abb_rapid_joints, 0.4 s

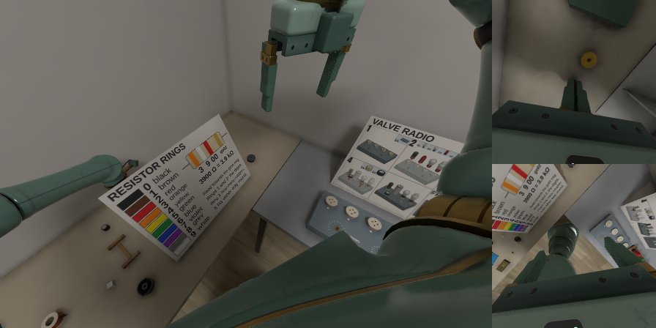R joints 130 54 -88 118 -107 135 -161, 341 -230 462, 0 0 -100, 0 -100 0, 110. L joints 81 23 -111 54 114 -72 7, 566 226 24, 0 0 -100, -72 -69 0, 3. Torso joints 377. Base. Camera 123 -32 609, 58 -26 -77, -41 -91 0
T_ROB_R: MoveAbsJ [129.8,53.8,-87.6,118.0,-106.9,134.8,-160.8], vmax, fine, tool0;
T_ROB_R: g_MoveTo 110.0;
T_ROB_L: MoveAbsJ [80.6,22.9,-110.7,54.4,113.9,-71.6,6.8], vmax, fine, tool0;
T_ROB_L: g_MoveTo 2.9;
Set_torso [376.6];
Set_base [0.0,0.0,0.0];

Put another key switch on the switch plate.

T_ROB_L: MoveAbsJ [85.0,25.9,-110.4,61.1,115.0,-75.4,11.1], vmax, fine, tool0;
T_ROB_L: g_MoveTo 0.0;
Set_base [0.1,-0.1,0.0];
